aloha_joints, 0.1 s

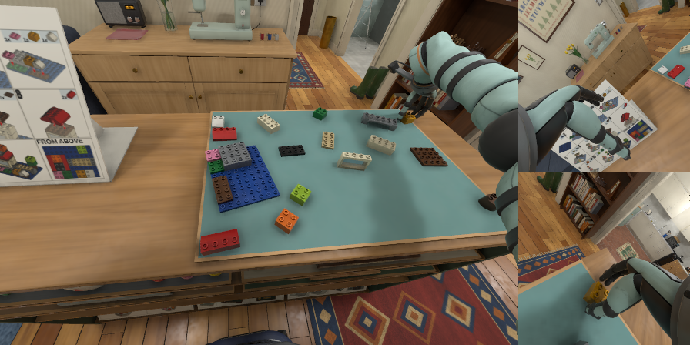R joints 106 62 -93 31 -133 92 -133, 693 -568 26, 0 0 -100, 18 -98 0, 46, tips 13 10 105, 17 68 106, 4 69 105. L joints 132 84 -55 96 145 -136 94, 504 276 332, 0 0 -100, -100 0 0, 81, tips 13 10 103, 18 -89 104, 3 -90 105. Torso joints 105. Base. Head -9 32. Camera 252 -14 344, 62 -13 -77, -14 -99 5
[2.297, 1.469, -0.959, 1.667, 2.537, -2.367, 1.641, 1.00, 0.013, 0.010, 0.103, 0.018, -0.089, 0.104, 0.003, -0.090, 0.105, 1.851, 1.090, -1.629, 0.535, -2.321, 1.605, -2.323, 0.57, 0.013, 0.010, 0.105, 0.017, 0.068, 0.106, 0.004, 0.069, 0.105, 0.105, 0.000, 0.000, 0.000, -0.149, 0.551]

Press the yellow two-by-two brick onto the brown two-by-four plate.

[2.297, 1.469, -0.959, 1.667, 2.537, -2.367, 1.641, 1.00, 0.013, 0.010, 0.103, 0.018, -0.089, 0.104, 0.003, -0.090, 0.105, 1.851, 1.090, -1.629, 0.535, -2.321, 1.605, -2.323, 0.37, 0.013, 0.020, 0.105, 0.017, 0.058, 0.106, 0.004, 0.059, 0.105, 0.105, 0.000, 0.000, 0.000, -0.149, 0.551]
